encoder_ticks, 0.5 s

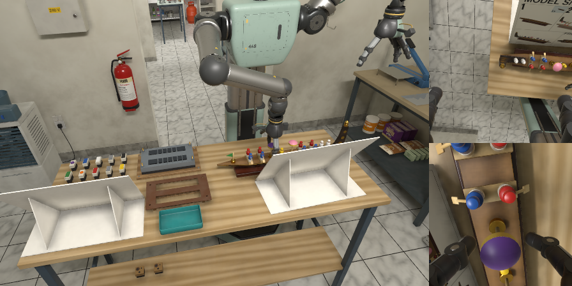R joints 82 12 -113 109 -68 -11 11, 353 -15 111, -8 2 -100, -99 10 8, 55, tips 0 -37 145, 23 102 129, 0 35 147, -23 98 133. L joints -6 142 17 121 -61 45 -125, 419 344 496, 0 0 -100, 0 -100 0, 126, tips 0 76 145, 23 -102 129, 0 -74 147, -23 -102 129. Torso joints 909. Base. Camera 1271 -446 850, -80 15 -58, 20 98 -3
2980,2189,767,3289,1276,1926,2171,55,0,-37,145,23,102,129,0,35,147,-23,98,133,1975,3661,2246,3425,1349,2561,622,126,0,76,145,23,-102,129,0,-74,147,-23,-102,129,909,0,0,2048

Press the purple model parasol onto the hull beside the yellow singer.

3069,2220,801,3378,1245,1996,2228,59,0,-41,145,23,102,129,0,39,147,-23,103,128,1970,3656,2246,3431,1353,2551,627,126,0,76,145,23,-103,129,0,-74,147,-23,-103,129,915,0,0,2048
